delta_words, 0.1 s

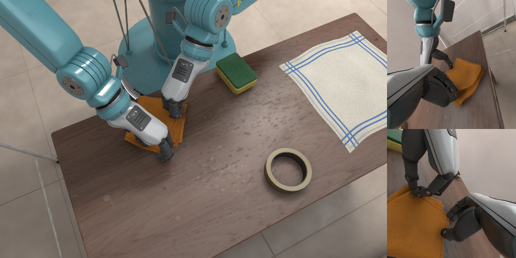R -85 584 259, -2 100 -5, 87 -1 -49, 30, tips 15 23 124, 21 68 126, 4 68 125. L -34 571 356, -1 100 0, 46 0 89, 0, tips 16 -42 122, 21 -55 124, 4 -54 123. Camera 1099, 0 89 46, 100 0 0

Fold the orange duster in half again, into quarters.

R left 4 down 3 away 2 tipaway 0 close 9t501504500i500494500m500495500 L right 0t501494498i500506498m500500500
